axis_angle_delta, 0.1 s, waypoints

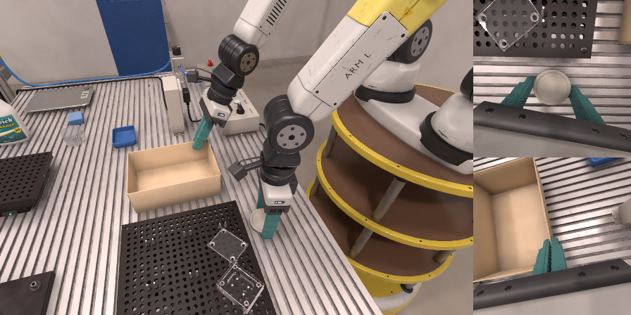R 705 -102 64, 46 3 -89, 2 -100 -3, 3. L 595 152 15, 5 -1 -100, -21 -98 0, 69. Camera 757 460 502, -21 -72 -66, -96 28 1

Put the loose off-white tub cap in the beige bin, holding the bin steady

right position: 0.0 0.0 -0.1; rotation: 0.47 0.49 0.73 0.1; gripper: 0.4
left position: 0.3 -1.0 8.2; rotation: 0.00 -0.02 -1.00 5.3; gripper: 6.5
